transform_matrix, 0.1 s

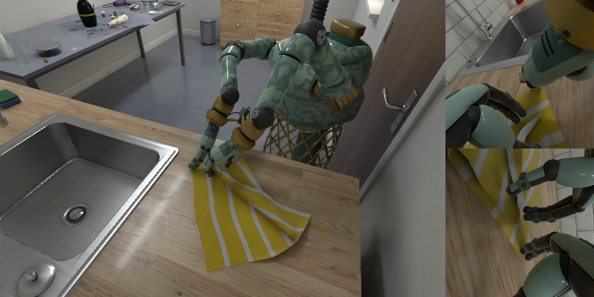R 493 117 924, 39 -32 -86, 56 83 -5, 81, tips 13 -10 103, 17 89 104, 3 90 105. L 458 205 937, -3 -17 -99, -100 -5 4, 38, tips 13 -14 105, 18 -65 106, 4 -65 106. Camera 638 630 1441, -30 -67 -68, -92 39 2
right matrix: -0.733 0.558 0.390 0.493 0.462 0.828 -0.317 0.117 -0.500 -0.052 -0.865 0.924; gripper: 0.081; thumb: 0.013 -0.010 0.103; index: 0.017 0.089 0.104; middle: 0.003 0.090 0.105
left matrix: 0.053 -0.998 -0.027 0.458 -0.984 -0.048 -0.169 0.205 0.167 0.035 -0.985 0.937; gripper: 0.038; thumb: 0.013 -0.014 0.105; index: 0.018 -0.065 0.106; middle: 0.004 -0.065 0.106

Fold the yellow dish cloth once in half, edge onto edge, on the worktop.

right matrix: -0.735 0.558 0.385 0.492 0.460 0.828 -0.321 0.117 -0.498 -0.059 -0.865 0.922; index: 0.019 0.089 0.104
left matrix: 0.052 -0.998 -0.027 0.458 -0.985 -0.047 -0.168 0.204 0.166 0.036 -0.985 0.930; gripper: 0.036; thumb: 0.012 -0.015 0.105; index: 0.018 -0.064 0.106; middle: 0.004 -0.064 0.106
